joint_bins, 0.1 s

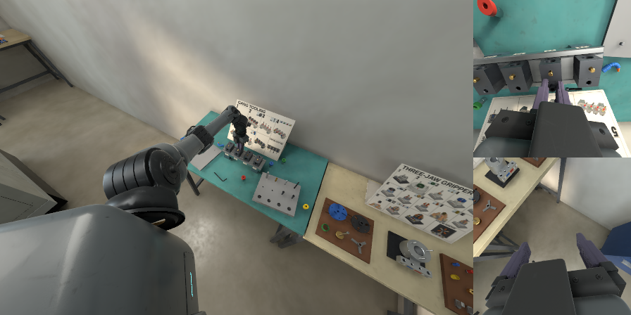R joints -3 11 -4 112 1 -71 8, 531 -295 1105, 61 -12 -79, -4 -99 11, 94. L joints 17 48 19 37 -70 -52 -125, 357 691 981, 0 0 -100, -48 88 0, 18. Torso joints 679. Base. Head 76 56. Camera 177 69 1800, 14 55 -83, 97 -24 0

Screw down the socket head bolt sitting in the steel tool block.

128 128 128 128 128 128 128 255 127 124 139 130 130 119 164 48 128 128 128 128 128 128
